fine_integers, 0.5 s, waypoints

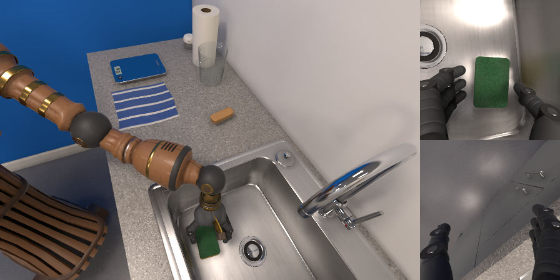R 700 -236 946, 0 0 -100, 0 100 0, 126, tips 0 -75 145, 23 74 147, 0 74 147, -23 74 147. L 750 169 797, 16 -34 -93, -82 -56 6, 77, tips 0 48 145, 23 -47 147, 0 -46 147, -23 -47 147. Camera 766 6 1507, -16 58 -80, 93 35 6
70028,-23637,94639,17,-31412,10,12610,0,-7529,14509,2303,7362,14674,0,7362,14674,-2303,7362,14674,75041,16874,79704,25544,-13258,4453,7669,0,4807,14507,2303,-4653,14687,0,-4632,14685,-2303,-4658,14660

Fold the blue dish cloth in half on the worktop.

69991,-23825,94663,-15,-31416,11,12610,0,-7528,14510,2303,7361,14675,0,7361,14675,-2303,7361,14675,75231,16436,79837,25528,-13286,4458,7640,0,4782,14513,2303,-4642,14695,0,-4672,14604,-2303,-4665,14654
